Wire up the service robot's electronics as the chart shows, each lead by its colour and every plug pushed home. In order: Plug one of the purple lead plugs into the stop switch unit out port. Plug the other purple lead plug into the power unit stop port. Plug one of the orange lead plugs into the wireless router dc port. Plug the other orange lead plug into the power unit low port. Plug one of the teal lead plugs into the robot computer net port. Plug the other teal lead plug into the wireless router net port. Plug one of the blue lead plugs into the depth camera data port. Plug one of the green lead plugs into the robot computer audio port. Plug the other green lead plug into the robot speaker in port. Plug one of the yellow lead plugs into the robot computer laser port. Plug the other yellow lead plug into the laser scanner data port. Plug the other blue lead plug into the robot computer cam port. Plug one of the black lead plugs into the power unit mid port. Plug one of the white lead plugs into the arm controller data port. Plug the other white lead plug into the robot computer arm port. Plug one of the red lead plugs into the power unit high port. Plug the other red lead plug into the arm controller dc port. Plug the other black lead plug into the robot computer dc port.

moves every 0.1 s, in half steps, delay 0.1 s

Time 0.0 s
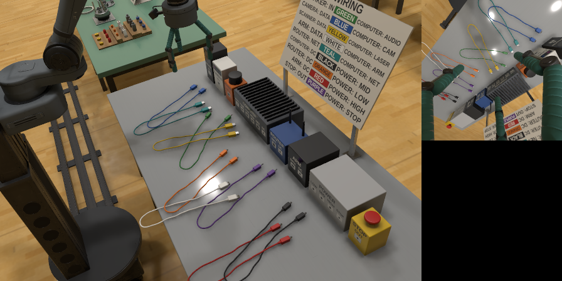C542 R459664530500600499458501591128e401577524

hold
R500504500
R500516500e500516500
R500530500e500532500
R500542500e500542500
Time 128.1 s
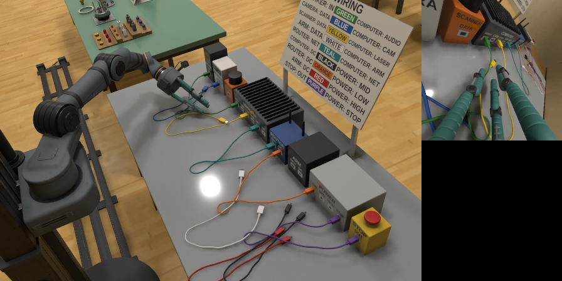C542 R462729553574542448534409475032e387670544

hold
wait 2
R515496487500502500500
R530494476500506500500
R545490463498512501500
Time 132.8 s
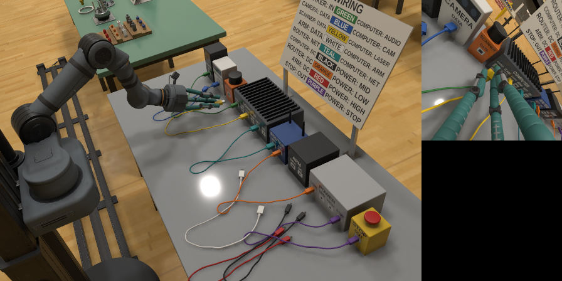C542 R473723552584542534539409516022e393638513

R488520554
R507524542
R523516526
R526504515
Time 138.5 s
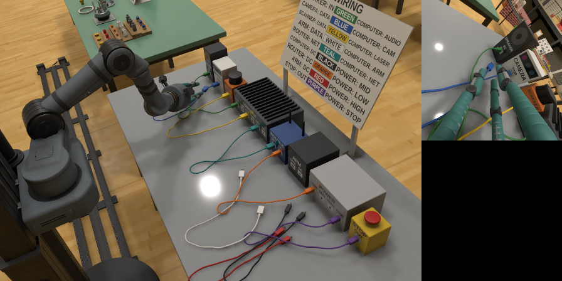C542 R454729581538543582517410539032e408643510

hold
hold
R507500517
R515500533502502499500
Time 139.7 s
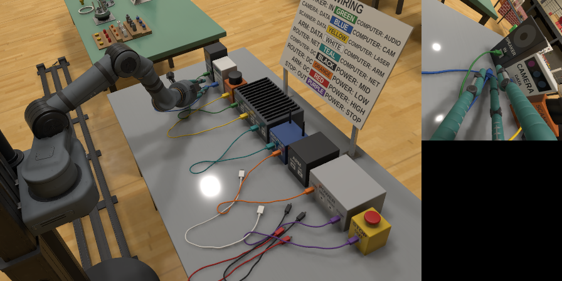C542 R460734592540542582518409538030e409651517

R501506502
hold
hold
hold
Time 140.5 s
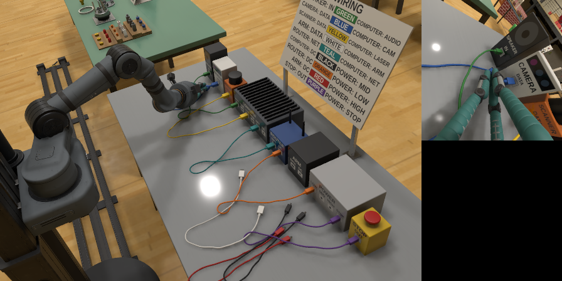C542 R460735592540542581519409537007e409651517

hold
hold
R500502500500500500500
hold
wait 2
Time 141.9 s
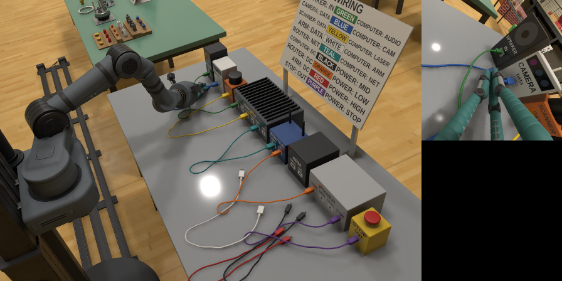C542 R460735592540542581519409537007e409651517

hold
R500502500
hold
hold
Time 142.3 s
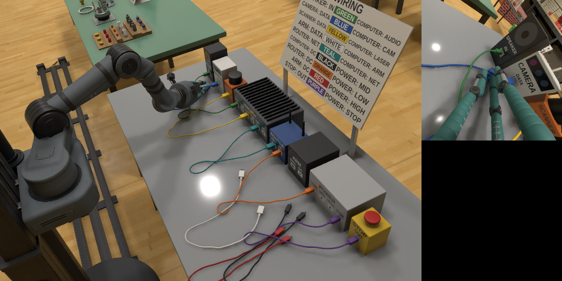C542 R460735592540542582518409537026e409651517

hold
hold
R499486503
R496470501
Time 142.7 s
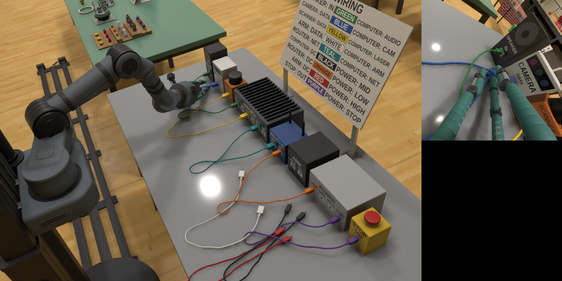C542 R460735592540542581518409537029e409651517

R493466490
R487476473
R482488457
R476498451
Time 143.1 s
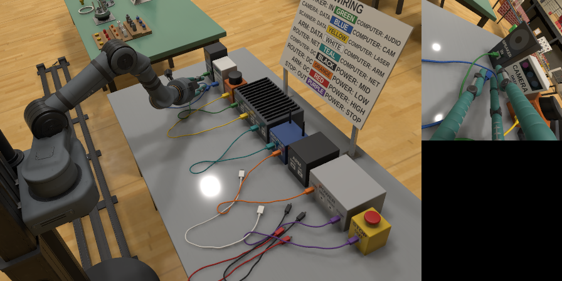C542 R458729590540542581519409538030e408645515

R477502455500498500500
R481504466
R490504482
R496502495
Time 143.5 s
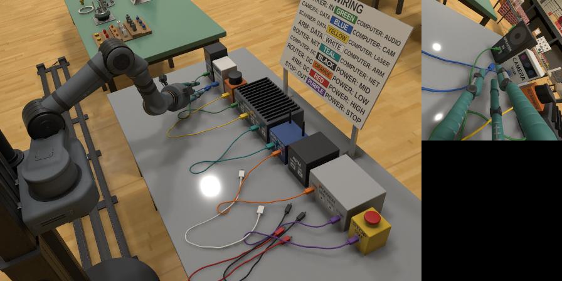C542 R454729580540542582518409538031e408643510

hold
hold
hold
R498514501500504500500
R497526505500510500500
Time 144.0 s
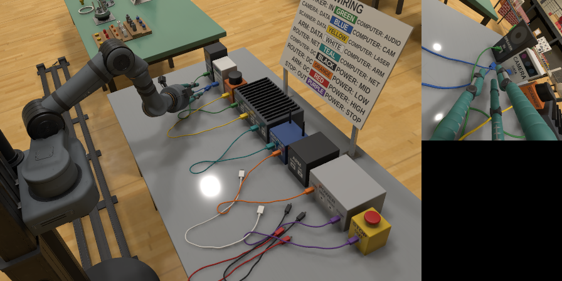C542 R453729580540542582518409538031e408643510

R500524515500512500500
R510516520500512500500
R518508524498512501500
R519502528498510501500
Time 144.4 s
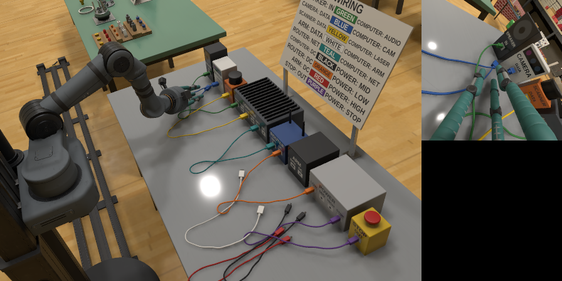C542 R454734582546542578521409536031e405647514

R517500528500506500500
R519502528
R519500528
R519500528
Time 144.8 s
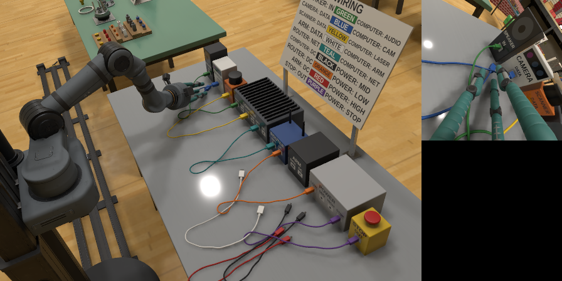C542 R458735588549542576523409535031e404649518

R516504524
R514508519
R507506510
R501502504500500500479
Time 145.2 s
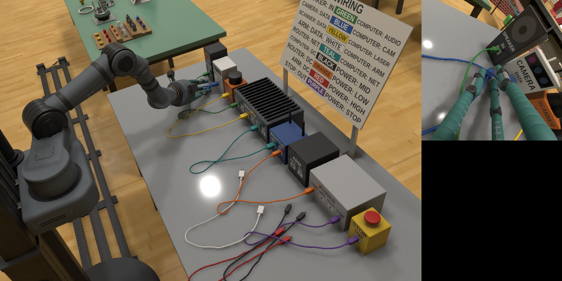C542 R462735594549542576523409535031e405651521

hold
R501502504
hold
R502500499
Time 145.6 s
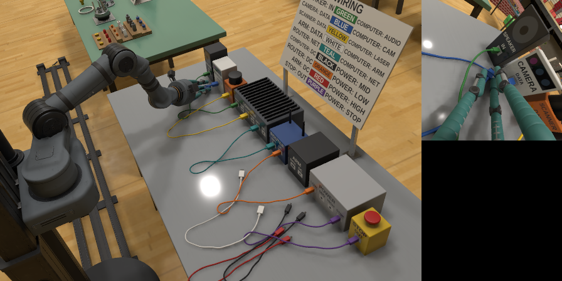C542 R462736595549542576523409535023e405652521

hold
hold
hold
hold
R491498484
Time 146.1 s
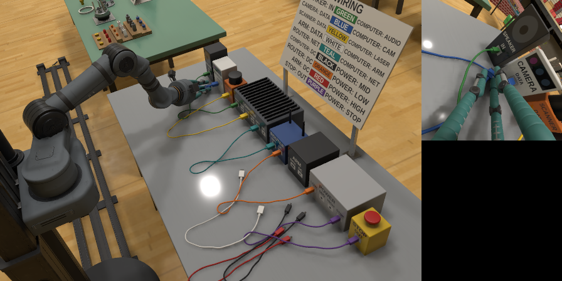C542 R462736595549542576523409535022e405652521

R479496467
R465494450
R458494440
R461494441500502500500
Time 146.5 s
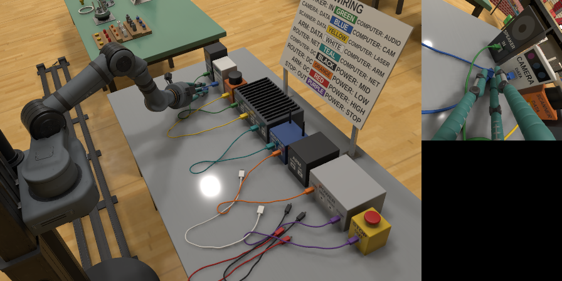C542 R458735588549542576523409535022e404649518

R467490449500504500500e477482474
R480476469500508500500
R488456483500512500500
R499446490498514501500
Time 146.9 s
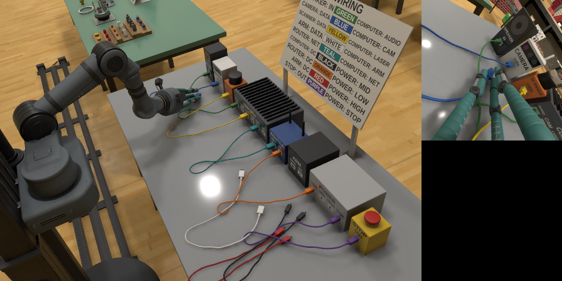C542 R451732577552542575524409534022e400644513

R505444490498516501500
R516460478500518500500
R529476459500520500500
R545492436500526500500
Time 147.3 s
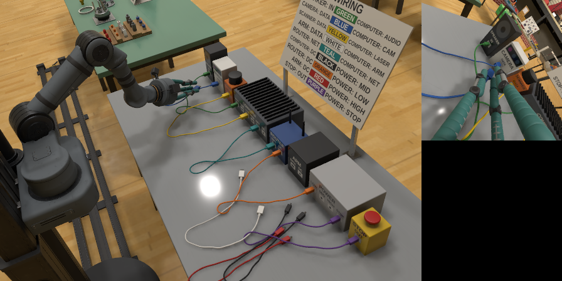C542 R453721574560543568529410532022e392634512

R555498420500530500500
R557500413499532498500
R560500410499534498500
R560502412500532500500
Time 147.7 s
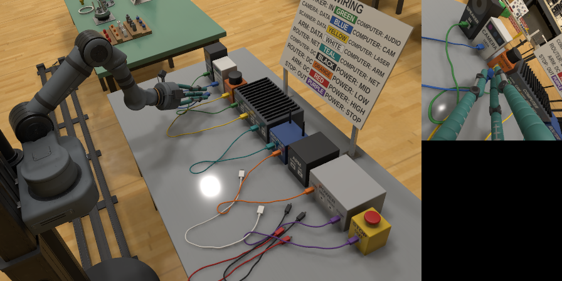C542 R463720558573543554535410525022e394633508

R558504417498526501500
R553516429498518501500
R545526450500510500500
R540532473
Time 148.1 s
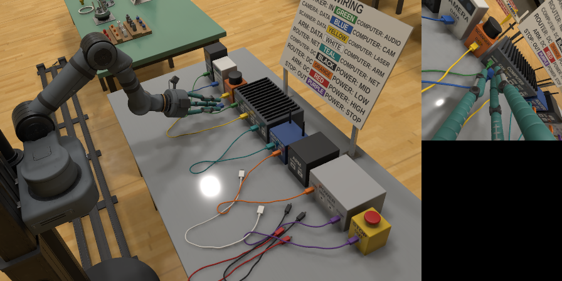C542 R476722540581543539539410519022e399634503

R532532488
R527520500
R523506507
R513500507
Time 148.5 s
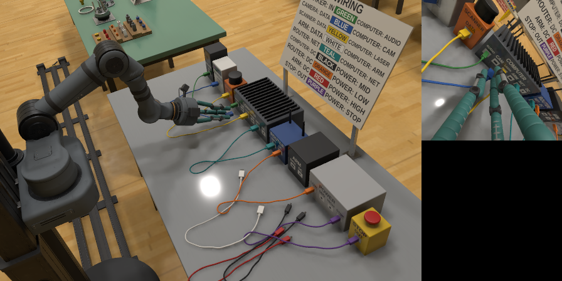C542 R483728537582543537539410518022e406640502

hold
R500498500
hold
hold
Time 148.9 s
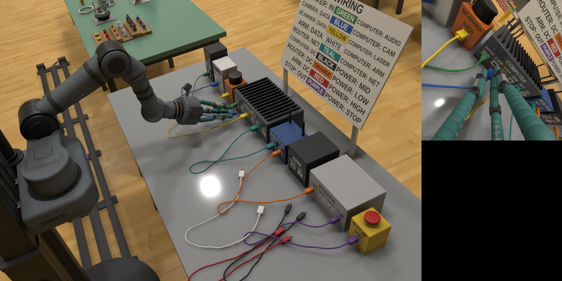C542 R485728538582543537539410518022e407640502

hold
hold
R509500503
R517500507499500498500
R519500509
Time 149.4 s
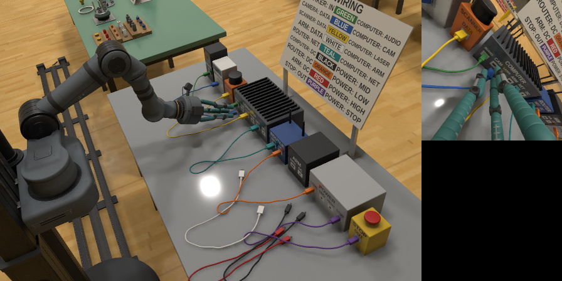C542 R487728538582543537539410518022e407640503

R518500509
R517500507
R518500509
R518500509
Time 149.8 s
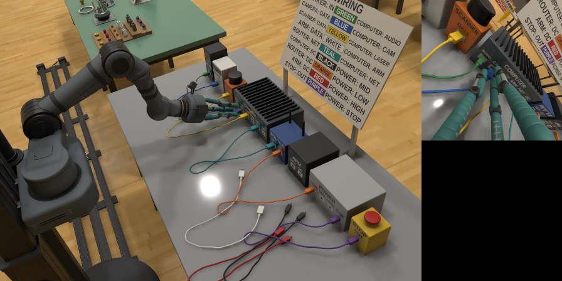C542 R490728540582543537539410518022e409641504

R522500510
R529500512
R531496513
R531494513
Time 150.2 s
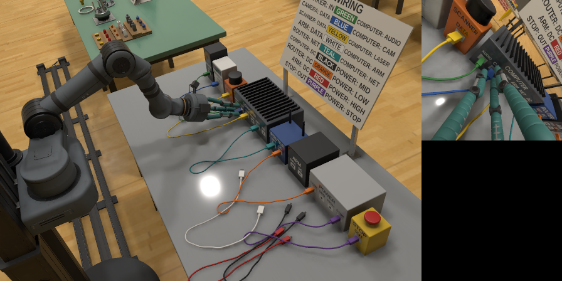C542 R491728541582545537541411519022e411642504

R526494511
R511498503
R497496499
R495496497
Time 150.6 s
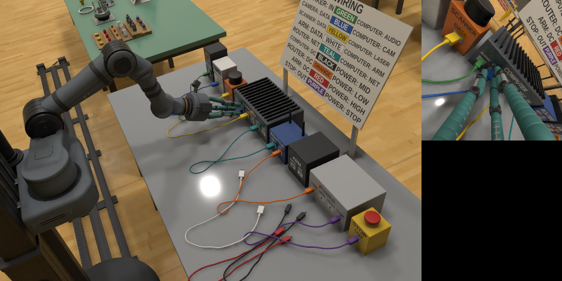C542 R493728541582544537540410519022e411641504

hold
hold
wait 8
R499498498
hold
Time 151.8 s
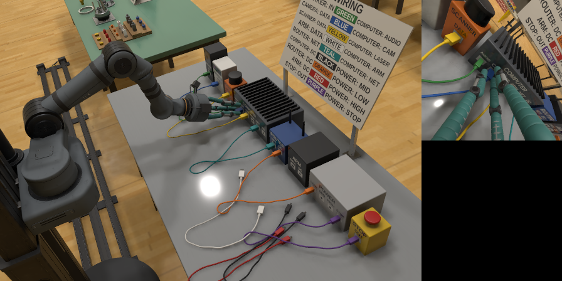C542 R493728541582543537539410518022e411642504

hold
hold
hold
R500500500
hold
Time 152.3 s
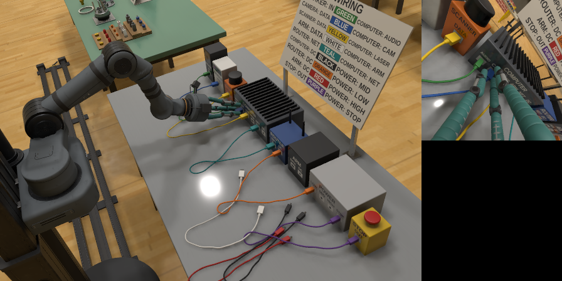C542 R493728541582543537539410518022e411642504

hold
hold
R500500500500500500510
hold
hold
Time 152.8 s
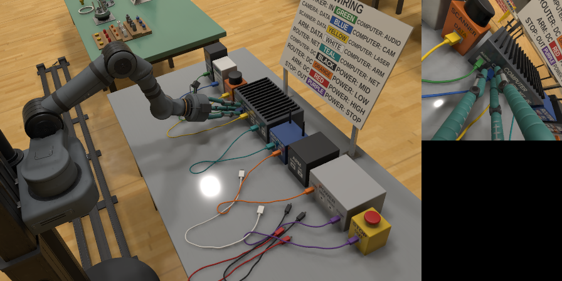C542 R493728541582543537539410518023e411642504

hold
R495496497
R482482491
R478472482
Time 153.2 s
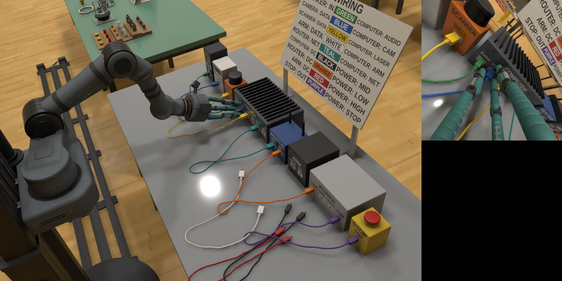C542 R492728541582543537539410518032e411642504

R485474467
R502484445500500500494
R516494424
R524500409
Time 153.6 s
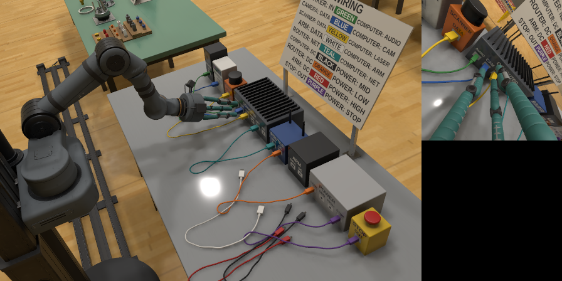C542 R489723534582543537538410518031e409636499

R529500399500498500500
R528500397500496500500
R527500393502494499500
R526500395502492499500
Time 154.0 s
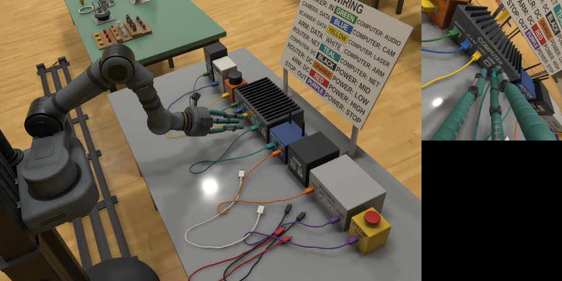C542 R495723513582543538538410519026e417635483

R528500395500492500500
R528502395500490500500
R528500395500490500500
R528500395500490500500
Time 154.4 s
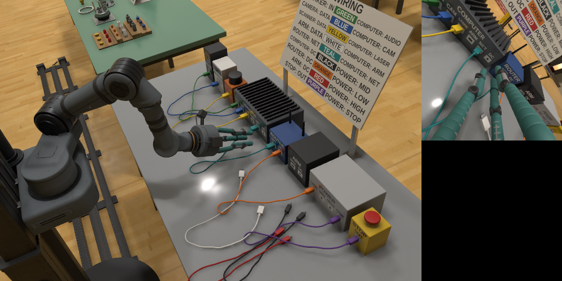C542 R501723490580542543537409521026e425635462

R527500397500488500500e520514410
R527500397501488502500
R526500395501490502500
R527500397500490500500
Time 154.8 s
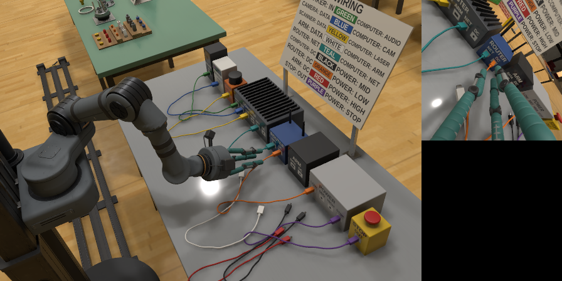C542 R507723467576543549535410524026e430637443

R527500397502488499500
R525500398502490499500
R526500395499492498500e520528424
R526500395499492498500e517534428
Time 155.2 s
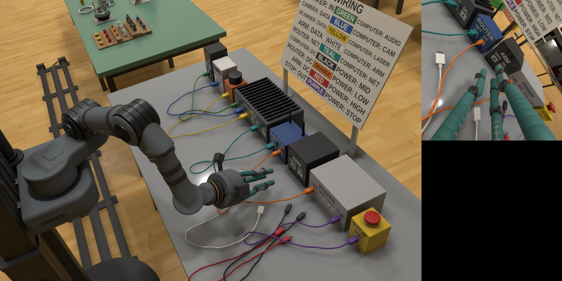C542 R512723445572542556534409526026e436641424

R525506398500492500500
R526514402500494500500
R522522416500496500500
R516526432
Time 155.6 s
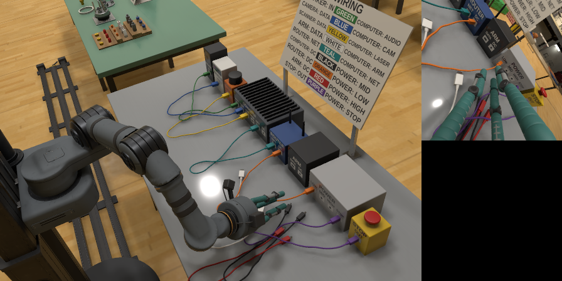C542 R518724423568543560532409528026e441649408

R512524450499500498500
R509518468
R506508486
hold
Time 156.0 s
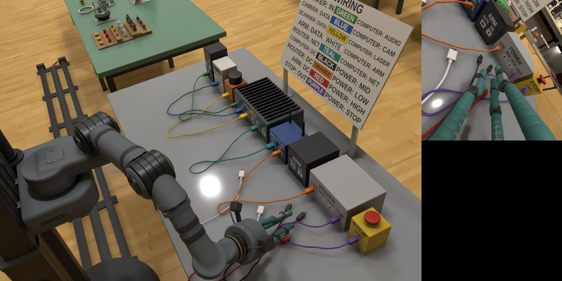C542 R521729411567542561531409528026e444657398

R500500500
hold
hold
hold
